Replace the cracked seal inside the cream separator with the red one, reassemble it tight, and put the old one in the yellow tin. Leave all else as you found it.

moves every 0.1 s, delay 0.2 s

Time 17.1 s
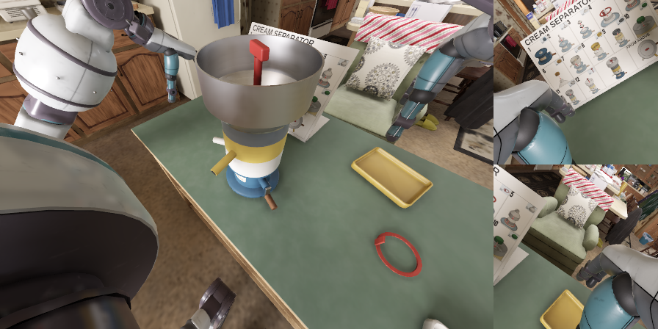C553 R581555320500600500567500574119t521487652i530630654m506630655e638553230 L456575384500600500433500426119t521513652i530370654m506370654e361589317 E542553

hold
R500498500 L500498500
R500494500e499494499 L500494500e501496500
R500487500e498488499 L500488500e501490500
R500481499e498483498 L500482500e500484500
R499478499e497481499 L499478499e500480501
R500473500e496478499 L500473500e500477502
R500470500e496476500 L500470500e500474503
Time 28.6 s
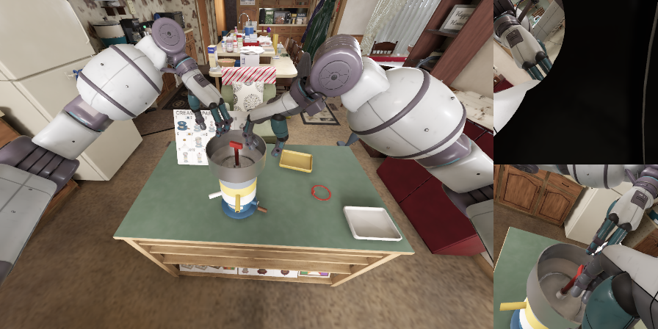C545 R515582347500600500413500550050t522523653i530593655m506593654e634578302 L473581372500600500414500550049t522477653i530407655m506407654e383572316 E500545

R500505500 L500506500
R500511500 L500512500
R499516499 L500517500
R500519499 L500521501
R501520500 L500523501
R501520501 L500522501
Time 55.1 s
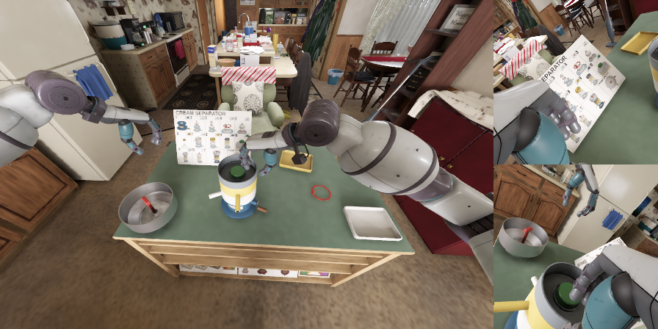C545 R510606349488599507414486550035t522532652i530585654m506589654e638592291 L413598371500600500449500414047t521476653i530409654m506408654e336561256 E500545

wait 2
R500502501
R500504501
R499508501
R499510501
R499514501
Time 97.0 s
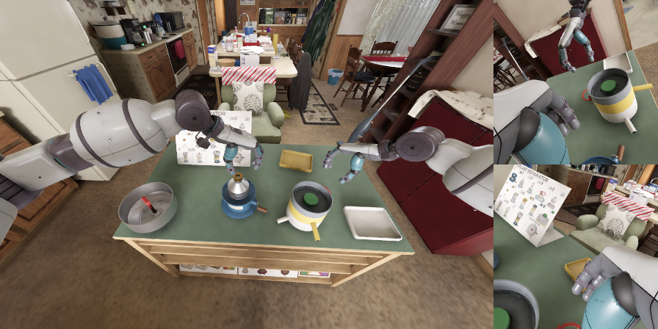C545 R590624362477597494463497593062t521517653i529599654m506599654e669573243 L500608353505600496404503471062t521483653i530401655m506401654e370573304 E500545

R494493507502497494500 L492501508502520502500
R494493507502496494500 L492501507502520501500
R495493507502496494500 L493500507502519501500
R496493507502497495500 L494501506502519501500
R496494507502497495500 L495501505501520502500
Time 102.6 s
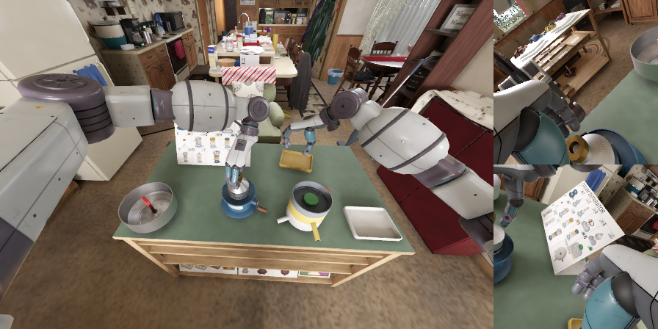C545 R556616389500600500424500565062t521517653i529599654m506599654e642591287 L494626358500600500535500594051t521477653i530406655m506405654e413545333 E500545

Lt500496500i500506500m500505500
Lt500496500i500506500m500505500
Lt500496500i500506500m500505500
Lt500496500i500506500m500505500
Lt500495500i500507500m500505500
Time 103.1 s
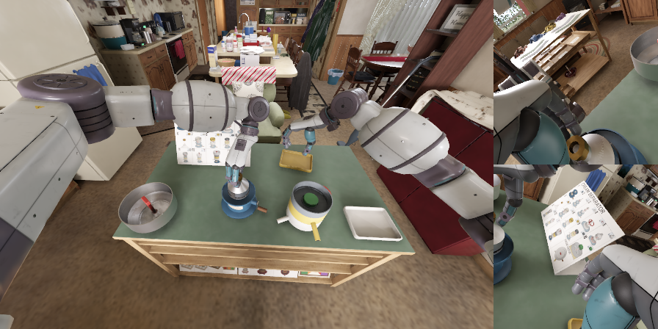C545 R556616389500600500424500565062t521517653i529599654m506599654e642591287 L494626358500600500535500594037t521471653i530415655m506413654e413545333 E500545

Lt500500499i500502500m500505500
Li500501499m500505500
Lm500505500
Lt500498500i500504499m499500500
Lt501485497i500512497m500502498
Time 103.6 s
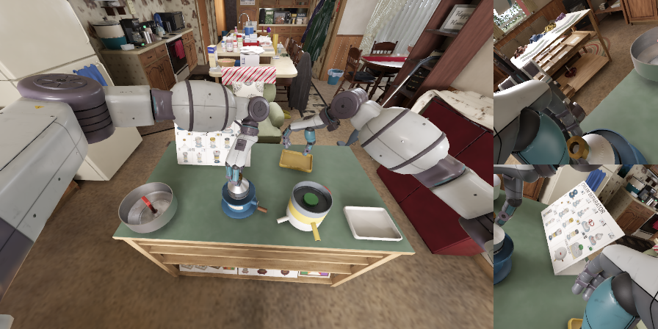C545 R556616389500600500424500565062t521517653i529599654m506599654e642591287 L494626358500600500535500594031t521471653i530418655m506420655e413545333 E500545

Lt502474494i500518495m500506497
Lt502474493i500519494m501507497
L500499500500497500500
L500499500500493500500
L500499500500489500500m500507497
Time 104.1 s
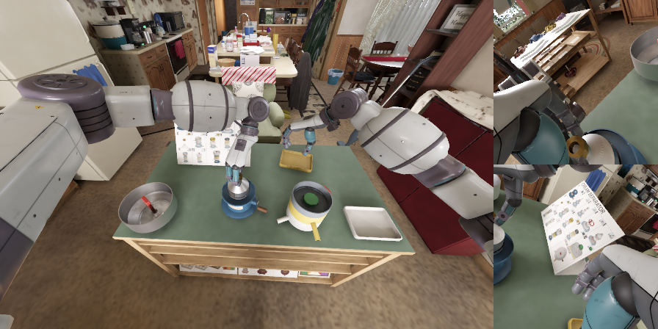C545 R556616389500600500424500565062t521517653i529599654m506599654e642590287 L494626358500600500534500594027t521468653i531420655m506421654e413545333 E500545

L500499500500485499500t504476493
L500499500500483499500
L499499499500483500500e488500495
L500499499500484500500e489499495
L500499500500484500500t507472491i498520493m501508497e487499495
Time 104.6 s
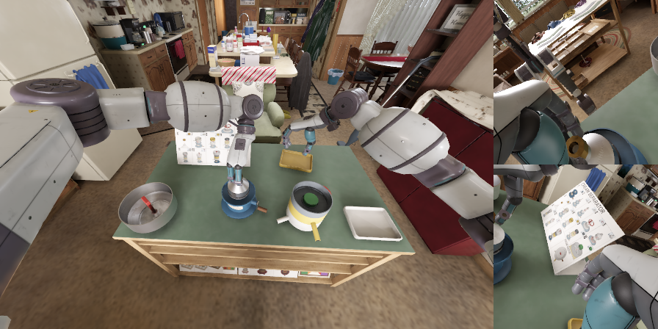C545 R556616389500600500424500565062t521517653i529599654m506599654e643590287 L494626358500600500512500599026t519468653i531421655m506421654e409547331 E500545

L500499500500483499500t509469490i498522492m501510496e486502495
L501499500500483499500t511465488i498523491m501512496e485502494
L501499500500482499500t512465488e485501493
R500501500 L500500500500482499500
L500500500500482500500t513465488
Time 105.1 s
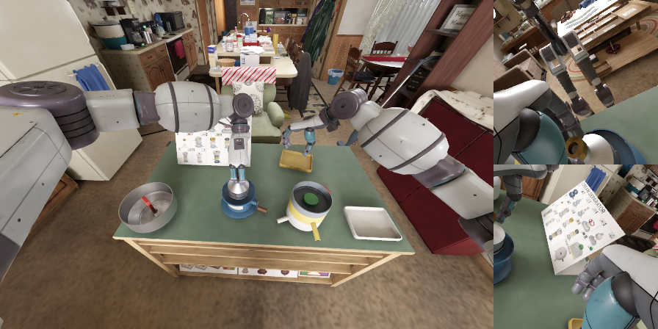C545 R556616389500600500424500565062t521517653i529599654m506599654e643591287 L494626358500600500485500599025t516467652i532422654m506420654e403548329 E500545

L500500500500483500500
L500500499500483500500
L499500499500483499500e482499492
L498500499500483499500e482497491
L498500499500484499500i498524491m500509496
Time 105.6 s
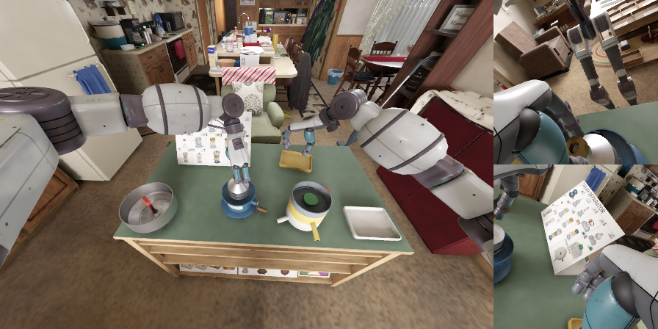C545 R555617389500600500424500565062t521517653i529599654m506599654e642591287 L494626358499600500459500591025t522468653i532421655m506422654e397549327 E500545

L499500499500486500500
L499500499500490500500
L499500500500495500500
hold
hold
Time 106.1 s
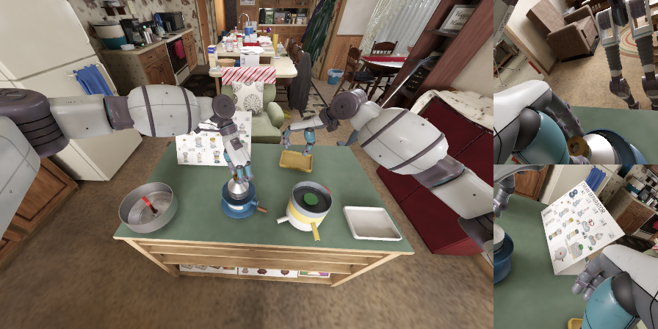C545 R555617389500600500424500565062t521517653i529599654m506599654e642591287 L494626358500600500437500577025t522467653i531421655m506423653e390548323 E500545

L499500499500496500500
L499500499500491500500
L499500499500486499500e487497492
L499499498500483499500
L499499498500481500500
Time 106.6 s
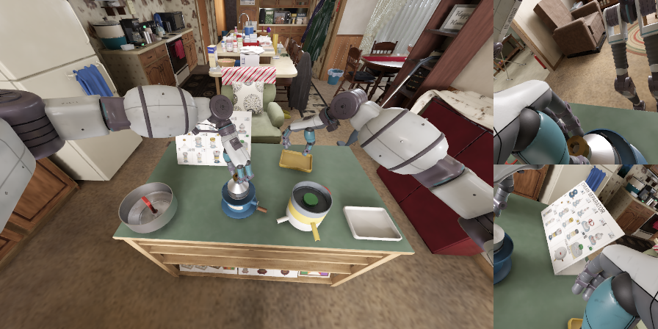C545 R555617389500600500424500565062t521517653i529599654m506599654e642591287 L494626358500600500432500573025t523468653i531421655m506423653e388548322 E500545

L499500498500480500500
L499500498500480500500e483494489
L499500498500480499500e484492489
L500500498500480499500
L500499498500480500500
